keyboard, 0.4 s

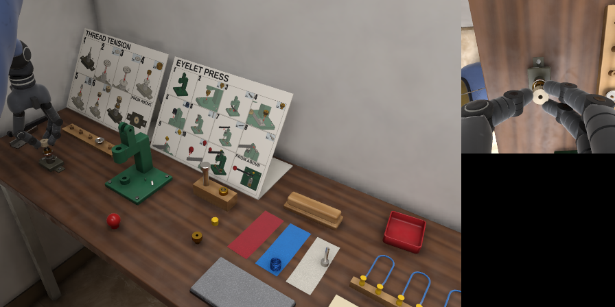R -554 666 997, 0 100 0, 69 0 73, 13, tips 0 -19 176, 15 17 177, -15 17 178. Base. Camera 763, 0 58 81, 100 0 0

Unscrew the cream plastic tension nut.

> a1 r1 w2 z5 thumb 0 -15 5 index 0 9 2 middle 0 11 3
